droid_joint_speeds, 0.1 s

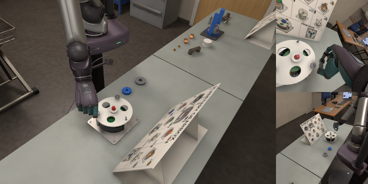R joints 52 31 22 121 -5 -6 -15, 463 -202 901, 0 -1 -100, 96 -27 0, 9, tips 17 30 106, 18 63 108, 6 45 62, -10 43 56, -22 42 51. Torso joints 691. Base. Camera 941 -363 1518, -56 43 -71, 56 83 7

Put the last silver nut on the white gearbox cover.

[-0.39, 0.07, 0.09, -0.18, -0.03, 0.13, -0.03, 1.00, 0.000, 0.000, 0.000, 0.000, 0.000, 0.000, 0.000, 0.000, 0.000, 0.000, 0.000, 0.000, 0.000, 0.000, 0.000, 0.000, 0.000, 0.000, 0.00]
